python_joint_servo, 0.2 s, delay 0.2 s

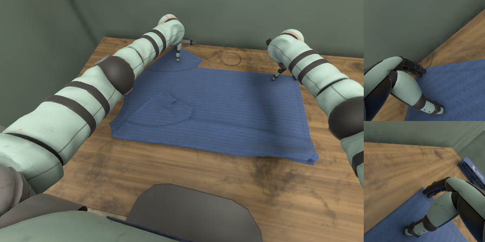R joints 76 25 -53 39 59 -103 136, 693 -256 13, 9 0 -100, 31 -95 2, 72, tips 13 -3 104, 18 81 105, 3 83 105. L joints 78 21 -45 26 50 -59 58, 753 206 14, 3 0 -100, -96 -26 -3, 70, tips 13 2 104, 18 -81 105, 4 -81 105. Torso joints 209. Base. Head 14 52. Camera 151 19 512, 46 15 -88, 24 -97 -4
right.servo_j([1.325, 0.428, -0.928, 0.679, 1.025, -1.804, 2.366])
right.gripper.move(0.072)
right.move_thumb(0.013, -0.003, 0.104)
right.move_index(0.018, 0.081, 0.105)
right.move_middle(0.003, 0.083, 0.105)
left.servo_j([1.360, 0.362, -0.787, 0.456, 0.869, -1.031, 1.010])
left.gripper.move(0.070)
left.move_thumb(0.013, 0.002, 0.104)
left.move_index(0.018, -0.081, 0.105)
left.move_middle(0.004, -0.081, 0.105)
torso.move(0.209)
base.move(0.000, 0.000, 0.000)
head.move(0.243, 0.908)

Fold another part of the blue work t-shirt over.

right.servo_j([1.330, 0.412, -0.931, 0.650, 1.020, -1.787, 2.356])
right.gripper.move(0.050)
right.move_thumb(0.013, 0.016, 0.105)
right.move_index(0.018, 0.070, 0.106)
right.move_middle(0.003, 0.076, 0.106)
left.servo_j([1.346, 0.366, -0.790, 0.478, 0.861, -1.036, 1.026])
left.gripper.move(0.049)
left.move_thumb(0.014, -0.016, 0.106)
left.move_index(0.018, -0.070, 0.106)
left.move_middle(0.004, -0.075, 0.105)
head.move(0.242, 0.908)
